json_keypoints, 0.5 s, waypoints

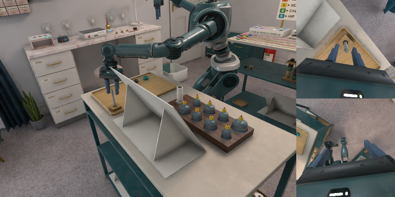R 389 -235 337, 0 0 -100, 0 -100 0, 110. L 544 562 105, 4 16 -99, 97 -25 0, 40. Base. Camera 185 1397 558, 18 -85 -50, -98 -16 -9
{"right": {"points": [388.9, -235.2, 457.2, 388.9, -170.2, 337.2, 388.9, -300.2, 337.2]}, "left": {"points": [539.2, 542.8, 222.9, 573.5, 554.9, 104.6, 515.0, 569.9, 104.6]}, "base": [0.0, 0.0, 0.000]}

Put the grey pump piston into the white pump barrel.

{"right": {"points": [389.0, -235.1, 457.2, 389.0, -170.1, 337.2, 389.0, -300.1, 337.2]}, "left": {"points": [539.4, 542.8, 222.9, 554.3, 559.9, 104.6, 534.5, 565.0, 104.6]}, "base": [0.0, -0.1, 0.000]}
